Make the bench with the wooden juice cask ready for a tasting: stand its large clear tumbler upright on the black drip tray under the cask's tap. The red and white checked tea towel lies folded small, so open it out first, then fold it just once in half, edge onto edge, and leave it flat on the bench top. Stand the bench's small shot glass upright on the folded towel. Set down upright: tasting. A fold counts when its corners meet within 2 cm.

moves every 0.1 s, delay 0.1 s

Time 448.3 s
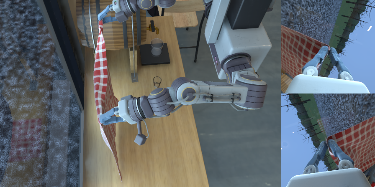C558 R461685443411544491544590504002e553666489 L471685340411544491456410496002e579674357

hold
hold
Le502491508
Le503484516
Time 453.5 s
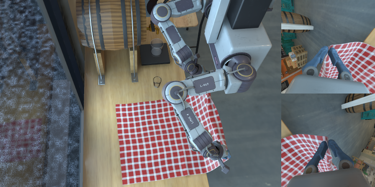C558 R588801456567574507574433507002e522723493 L598801352567574507427568492002e531722387

R552552505e524555480 L552552505500500499500
R552552505e529562488 L553552505
R552552505e534567496 L552552505500500499500
R548547505499500500500e535561501 L547547505
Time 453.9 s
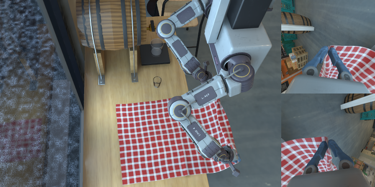C558 R604817457568573507572431507002e529741486 L614817354569573507428569493002e537740380

R541540505500500499500e533550504 L540539504
R528528503e525534504 L528527503
R516516502500500500500 L516516502
hold
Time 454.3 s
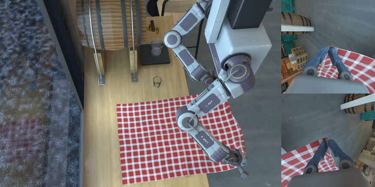C558 R616829458569572507572431507002e539758487 L626829355569572507428569493002e546754376

hold
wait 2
R500500500 L500499500500500499500
hold
hold
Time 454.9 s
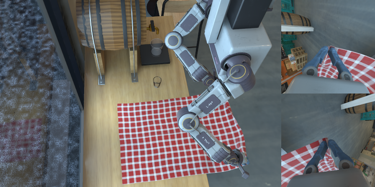C558 R617830459569572507572431507002e541760487 L627830355569572507428569493002e548755376

hold
R490493499 L490493498
R479485497 L479485497
R464474495500500499500 L464474495
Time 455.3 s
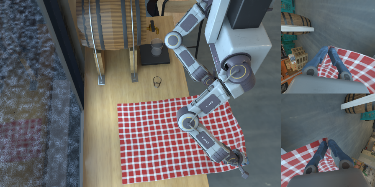C558 R616830458569572507572431507002e540760487 L626829355569572507429570492002e547755376

R454467494 L454467493
R449461493e470464514 L449462493
R446459493 L446459492
R445458493 L445458492
